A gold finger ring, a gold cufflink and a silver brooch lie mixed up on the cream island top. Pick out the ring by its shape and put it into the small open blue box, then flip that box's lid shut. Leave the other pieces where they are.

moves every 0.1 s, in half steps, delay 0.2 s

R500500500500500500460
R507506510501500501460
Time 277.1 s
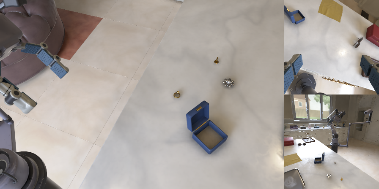C555 R450585314562568461486460409106

R516514523504500502460
R529526542507502502460
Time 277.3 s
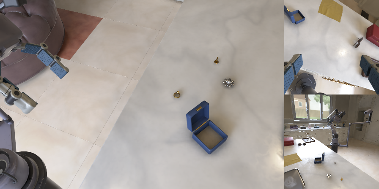C555 R451586315562568461486461409091

R540538562510504504475
R547546572513504505500
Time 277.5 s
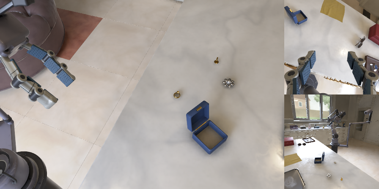C555 R454589319561570462486463408066

R548552573513502505500
R546554575513502505500
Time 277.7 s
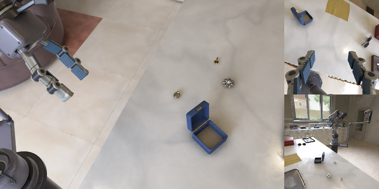C555 R459594327559572464485467407064

R546556575515504505500
R546556575515504505500
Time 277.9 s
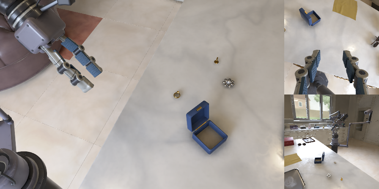C555 R463598333558574466485469406042

R547558572515504505500
R545560570515504505500
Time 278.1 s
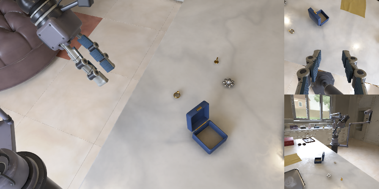C555 R468604342556577469483474405043

R544560569514504503500
R544562569514504503500
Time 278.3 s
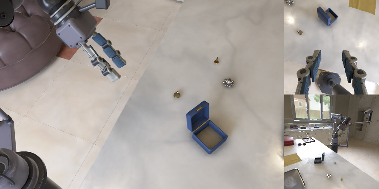C555 R473611349554580473482479404043

R542564567515504505500
R544564566515504505500
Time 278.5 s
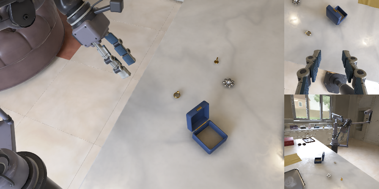C555 R479619359552582476480485403043

R545566565514504503500
R541564557514504503500
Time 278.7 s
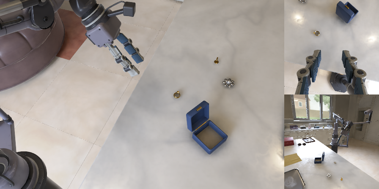C555 R483625365551584479479489403043

R537560548514504503500
R529548533510504502500
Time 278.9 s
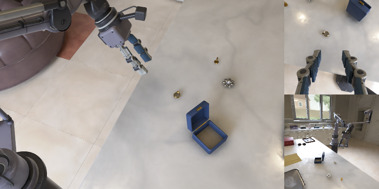C555 R489634373549586484477495403043

R519534517507502502500
R510518507
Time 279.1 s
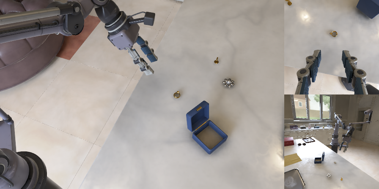C555 R492638376548586486475498403043

R504506502
hold
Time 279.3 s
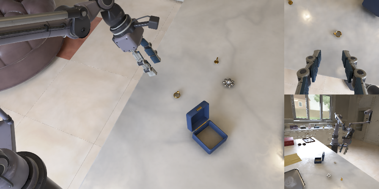C555 R494642378548587487475500403043

R500500500
hold
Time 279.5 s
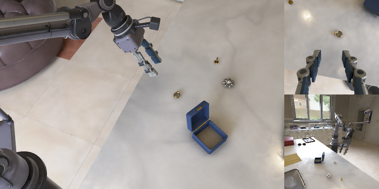C555 R494642378548587487475500403043

R506510494
R517524486
R534540475500502500500
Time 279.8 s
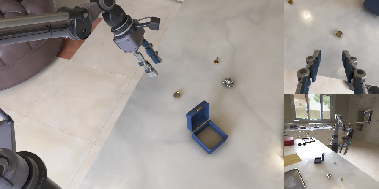C555 R494643378548587487475500403043

R550556466
R556562463500502500500
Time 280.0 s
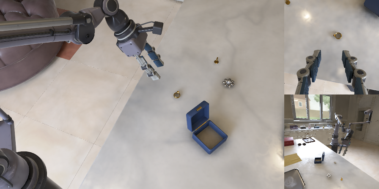C555 R498647375548587487474500403043

R553558466500502500500
R542546474
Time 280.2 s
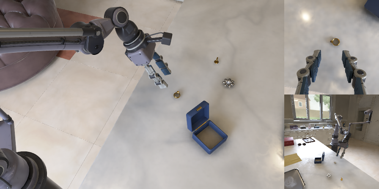C555 R504654371548587487474500404043

R527532485
R514520492
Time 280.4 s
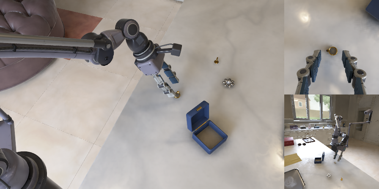C555 R508658368547587487473500404043

hold
hold
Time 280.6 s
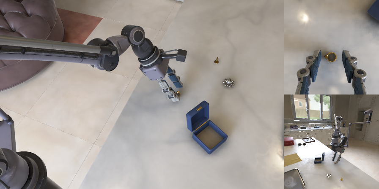C555 R511661367547587487473500404043

hold
hold
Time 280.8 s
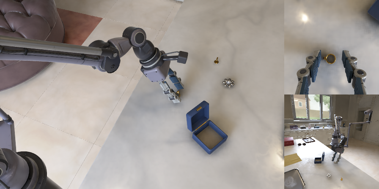C555 R511662367547587487473500404043

hold
R500504503
R498508504
R500510503
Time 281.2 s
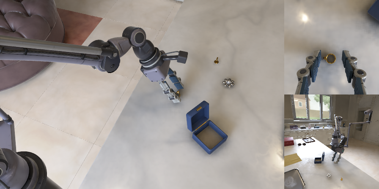C555 R511662367547587487473500404043

R500508500
R500508500
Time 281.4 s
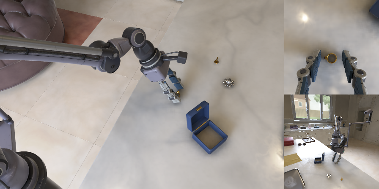C555 R511663368548587487473500404043

R500500500
hold
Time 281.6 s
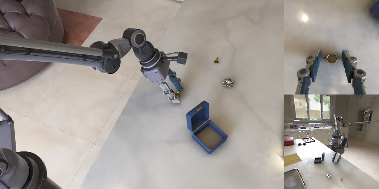C555 R511663368548587487473500404043

hold
hold
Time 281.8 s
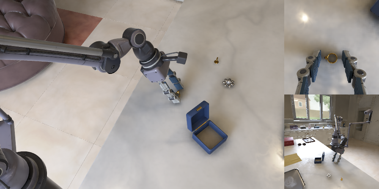C555 R511663368548587487473500404043

hold
hold
R499500499500500500470
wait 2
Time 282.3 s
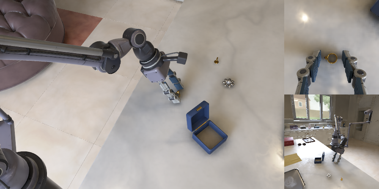C555 R511663368547587487473500404043

hold
hold
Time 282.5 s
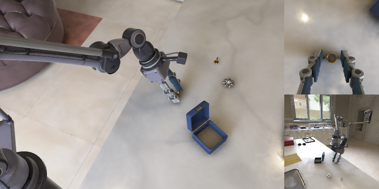C555 R511663368548587487473500404026

hold
R511486497501504501500
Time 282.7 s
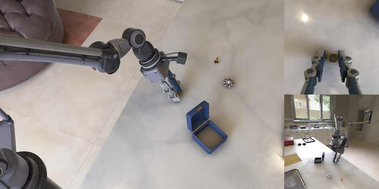C555 R511663367548587487473500404026

R527472494501508504500
R551464487504514510500
R575462480507522513500
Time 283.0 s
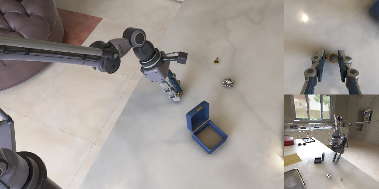C555 R512661367546588486471500404026

R587464472510526516500
R588470465508526517500
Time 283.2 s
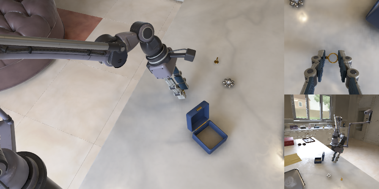C555 R519657365541590485465500406026

R583476454510526516500
R573480441510526516500
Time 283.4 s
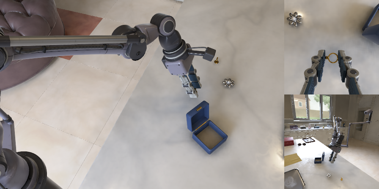C555 R528653362534593484456501410026

R553486428511524514500
R527494419510524513500
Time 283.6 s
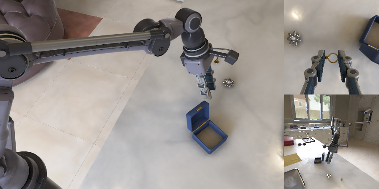C555 R535651358528595484449501414026

R499502412510524513500
R474510412511524514500
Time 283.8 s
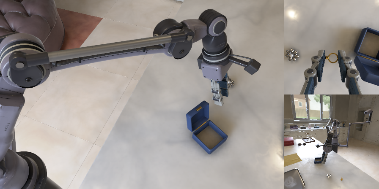C555 R541649350520597486441501419026

R459516426510518510500
R455520444507512507500
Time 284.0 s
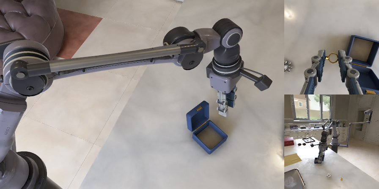C555 R541649338513599489432501427026

R461520465503506506500
R472516482500502503500
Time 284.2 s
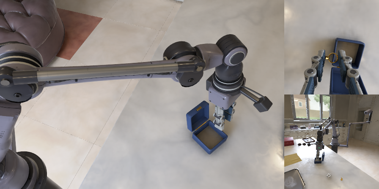C555 R536652331509599492428501431026

R486508494
hold
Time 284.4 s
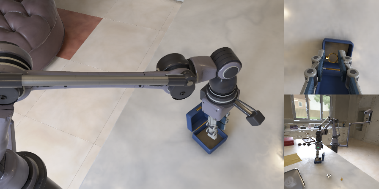C555 R532654328507599493426500432026

R500500500
hold
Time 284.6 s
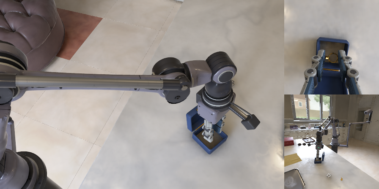C555 R531654327507599492426500432026

R500502500500502500500
R501504499500510500500
R502508496500518500500
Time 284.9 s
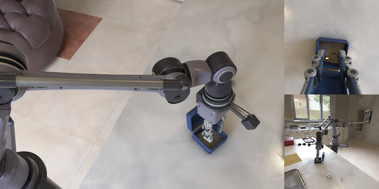C555 R531654327507599492426500432026

R500510497500514500500
R500510500
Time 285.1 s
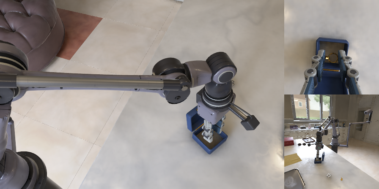C555 R531655327507599492423500436026

R501510501
R500510500
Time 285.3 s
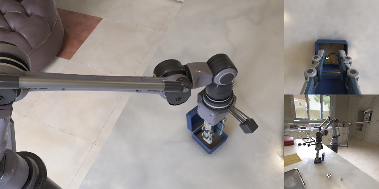C555 R531656327506599492420500440026

R500510500
R500510500
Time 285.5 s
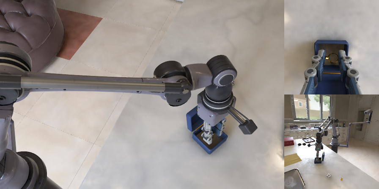C555 R531657327506599492420500440026

R500510500
R500510500
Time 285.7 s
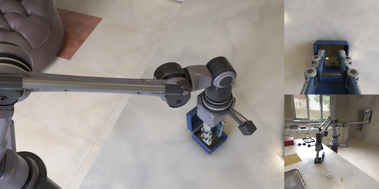C555 R531658327506599492420500440026

R500510500
R500510500
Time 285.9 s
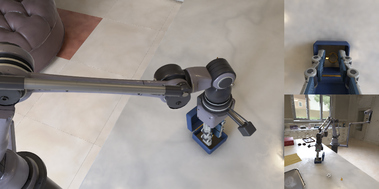C555 R531660327506599492420500439026

hold
R500500500
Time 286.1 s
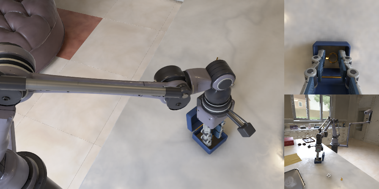C555 R531661327506599492420500439026

hold
hold
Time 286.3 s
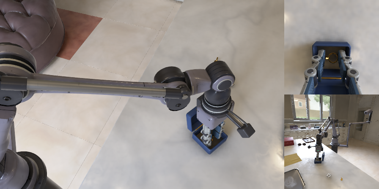C555 R531661327506599492420500439026

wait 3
R500500500500500500514
R500500500500500500506
hold
R500500500500500500497
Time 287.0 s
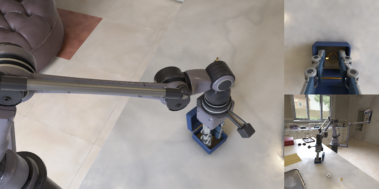C555 R531661327506599492420500439026

hold
hold
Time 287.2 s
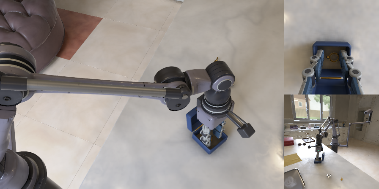C555 R531661327506599492420500439030

R500480500
R500458500
